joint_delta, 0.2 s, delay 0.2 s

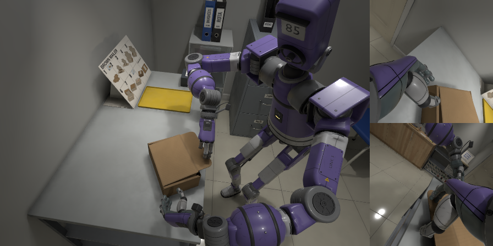R joints 99 43 -82 126 60 -57 27, 414 6 115, 3 5 -100, 49 87 5, 70, tips 15 4 124, 23 89 126, 6 89 125, -10 40 66. L joints 88 42 -64 61 121 -55 35, 629 149 119, -22 -92 -32, -86 3 51, 40, tips 15 -19 124, 21 -75 126, 4 -74 125, -12 -74 121. Torso joints 423. Base. Camera 740 446 805, -31 -63 -71, -92 39 4

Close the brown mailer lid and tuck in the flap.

R496501498501495501501500t500501500i500500499m500500500r500500500 L497469488501475529528517t500511500i500489500m500489500r500488500 B500500500
